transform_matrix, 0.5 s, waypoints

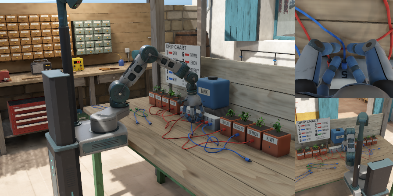R 620 -29 891, 9 0 -100, 66 75 6, 26, tips 0 -23 158, 22 0 158, 0 22 157, -22 0 158. Base. Camera -435 -1427 1466, 45 86 -24, 88 -48 -3
matrix: -0.745 0.661 0.088 0.620 0.664 0.748 0.003 -0.029 -0.064 0.061 -0.996 0.891; gripper: 0.026; thumb: 0.000 -0.023 0.158; index: 0.022 0.000 0.158; middle: 0.000 0.022 0.157; ring: -0.022 0.000 0.158
base: 0.000 0.000 0.000

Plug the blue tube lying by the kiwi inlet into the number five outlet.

matrix: -0.739 0.669 0.084 0.588 0.671 0.741 0.005 -0.074 -0.059 0.061 -0.996 0.927; gripper: 0.024; thumb: 0.000 -0.021 0.158; index: 0.021 0.000 0.157; middle: 0.000 0.021 0.157; ring: -0.021 0.000 0.157
